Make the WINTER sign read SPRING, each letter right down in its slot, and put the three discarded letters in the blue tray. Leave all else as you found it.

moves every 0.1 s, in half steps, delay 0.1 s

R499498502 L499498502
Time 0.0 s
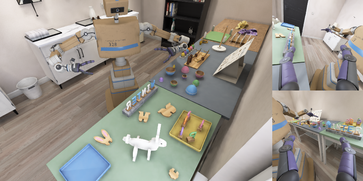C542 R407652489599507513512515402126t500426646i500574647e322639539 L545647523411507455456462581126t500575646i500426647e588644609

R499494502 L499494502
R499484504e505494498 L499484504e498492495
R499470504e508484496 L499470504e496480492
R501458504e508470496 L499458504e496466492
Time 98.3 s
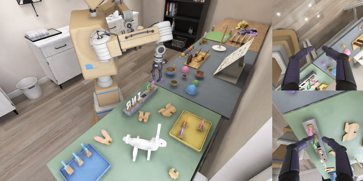C542 R533664461496599489537492408024t500480646i500520647e529566423 L498650565533594509589466529023t500520646i500480647e456563603

R521496432494596490500
R517498438494594490500
R517498440494596490500e503502452
R515498442494594490500e499492462
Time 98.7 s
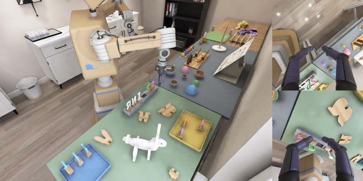C542 R537664448495599488469487406024t500480646i500520647e530568411 L498650565533594509589466529023t500520646i500480647e455563603

R515498444494596488500e497496466
R515498448492596488500
R515496450492594488500
R515496450494594488500e497498466
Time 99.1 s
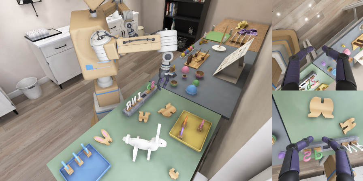C542 R541664437495599487416489448024t500480646i500520647e529568402 L498650565533594509589466529023t500520646i500480647e455564603

R513498448494596488500e495496470
R513498450492594486500
R513500450492594486500
R515498452492596486500e496500472
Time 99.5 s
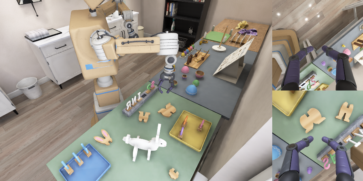C542 R544664426495599486401497513024t500480646i500520647e528568394 L498650565533594509589466529023t500520646i500480647e456563603

R513498452494596488500e494496478
R513496454494594486500e494500480
R513496452492594486500
R513496452492594486500
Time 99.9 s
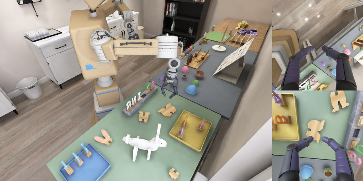C542 R547664416494599485433507574024t500480646i500520647e527568388 L498650565533594509589466529023t500520646i500480647e456563603

R513498454492594486500e494500480
R513498452492594486500e494496484
R513496452492594484500
R513496450492592484500
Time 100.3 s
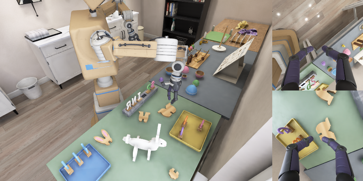C542 R551664406493598484495516599024t500480646i500520647e525568383 L498650565533594509589466529023t500520646i500480647e455563603

R513498448492594486500
R515498448492594486500e496504490
R515498448490594484500e496498490
R515498446490594482500e494500488
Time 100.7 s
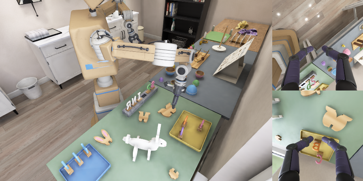C542 R554664395492598483559519579024t500480646i500520647e523569379 L499650565533594509589466529023t500520646i500480647e456563603

R515498442490596482500
R519494440490596482500
R519498436490596484500
R519502434492592484500
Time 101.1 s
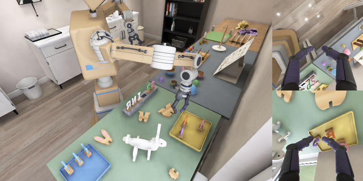C542 R558664382491598482597513521024t500480646i500520647e521572375 L498650565533594509589465529023t500520646i500480647e455564603

R519510434492586482500
R517518438490578484500
R513524454492560488500
R506526476494538492500
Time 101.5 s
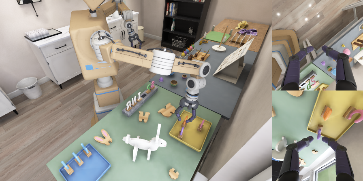C542 R562668370490598482594503466024t500480646i500520647e521577375 L498650565533594509589466529023t500520646i500480647e455564603

R502516492498520494500
hold
R496498502
hold
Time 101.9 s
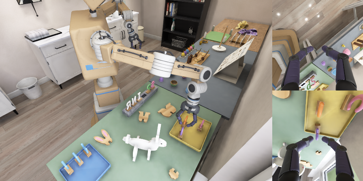C542 R562671368491598482590501457024t500480646i500520647e521579375 L498650565533594509589466529023t500520646i500480647e455564603

R496496500498500500500
hold
R498496502
hold
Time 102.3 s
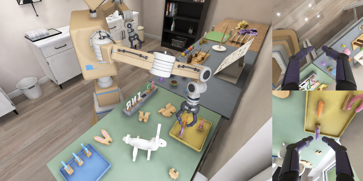C542 R563671368491598481590500457024t500480646i500520647e522579375 L499650565533594509589466529023t500520646i500480647e455564603

R496498502
R492508498
R490520496502498498500
R490540496e502520504
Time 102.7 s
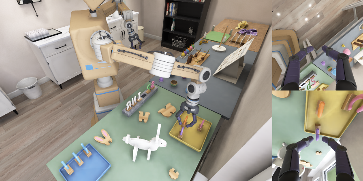C542 R562673368491598481591500458024t500480646i500520647e521580375 L498650565533594509589466529023t500520646i500480647e455564603

R494554498e508530520
R496552502
R496538502
R496518502
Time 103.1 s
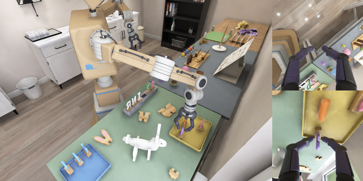C542 R561684368491598482591500458024t500480646i500520647e522586378 L499650565533594509589466529023t500520646i500480647e456563603

hold
hold
R498496500
hold
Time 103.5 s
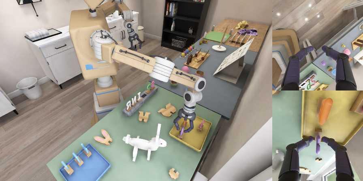C542 R561685368491598482591500458024t500480646i500520647e522586378 L498650565533594509589466529023t500520646i500480647e456563603

hold
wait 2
R494496502
hold
R494496502
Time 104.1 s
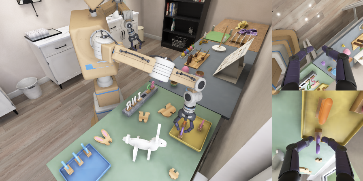C542 R561685368491598482591500458024t500480646i500520647e522586378 L498650565533594509589466529023t500520646i500480647e456563603

hold
hold
Rt500503500i500496500
Rt500505500i500494500
hold
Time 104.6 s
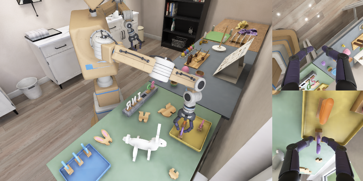C542 R561685368491598482591500458019t500482646i500517647e522586377 L498650565533594509589466529023t500520646i500480647e456563603

Rt500505500i500494500
Rt500505500i500494500
Rt500505500i500494500
Rt500505500i500494499
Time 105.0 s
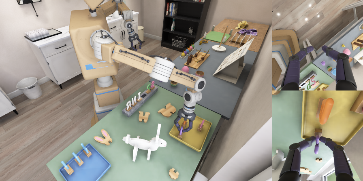C542 R561685368491598482591500458007t500488646i500511647e522586377 L498650565533594509589466529023t500520646i500480647e456563603

Rt500501499i500496498
Rt500504498i500492496
Ri500491496
R496494502t500506498 L498498500
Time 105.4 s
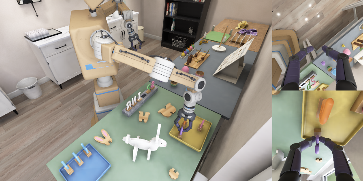C542 R561685368491598482591500458005t500488646i500510647e522586377 L498650565533594509589466529023t500520646i500480647e456563603

R496484502 L500500484498500500500e516494486
R498470502 L503504460494500502500e532488473
R498452500 L511508422488502506500e553490455
R496434500 L516512390482504510500e565502443
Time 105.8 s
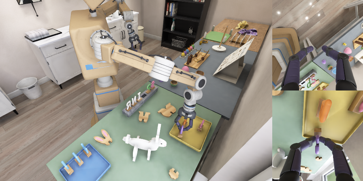C542 R561680368492598482591500458005t500489646i500510647e521583375 L500652557531595505590469530023t500520646i500480647e462561598

R496418500 L518516368474504514500
R496404502 L520518358468504517500
R492414514500488502500e496446492 L520518360466506517500
R484434528498472502500e494452494 L520518360466506515500
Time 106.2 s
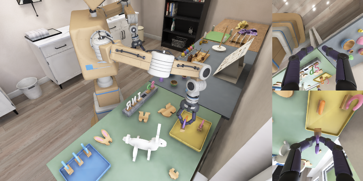C542 R561663369493598482592500461005t500489646i500510647e519573371 L504656528520597486594485532023t500520646i500480647e474567585

R475454546498456502500e490462490 L520516366470504513500
R467470561500444500500e490472490 L518514378476504510500
R465482567502434502500e492474494 L514510406482504506500
R465488567502432502500e498480502 L509506436488502502500
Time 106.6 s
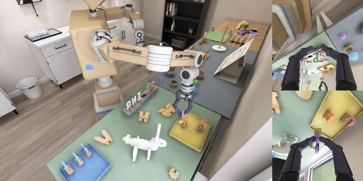C542 R556656380500598480600499498005t500489646i500510647e516565367 L508659502511595469595499530023t500520646i500480647e482574571

R467492567500430502500 L503502468
R469494563502430500500 L500498490
R469496559502430502500
R471494555502430502500
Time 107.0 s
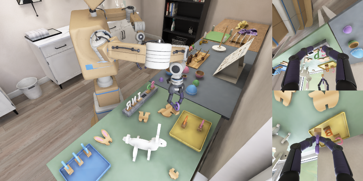C542 R550656392510598483588500547005t500489646i500510647e515564367 L508660497510594467595500530023t500520646i500480647e483575569

R473494550500432502500
R473494550502430502500e502494506
R475496550502432502500
R475494550502430500500
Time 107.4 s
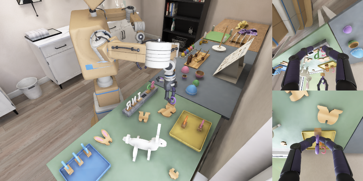C542 R546655403516598489555500584005t500489646i500510647e515563368 L508660497511594467595500530023t500520646i500480647e483575569

R475496548500430500500
R475494546500430502500
R475496548500432502500
R477496546502432502500
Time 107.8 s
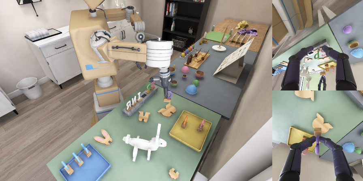C542 R541655413518598498508501600005t500489646i500510647e516563369 L508660498511594467595500530023t500520646i500480647e483575569

R477494548502430500500
R477494548500432500500
R475496548500430500500
R475496548500430502500e510494518
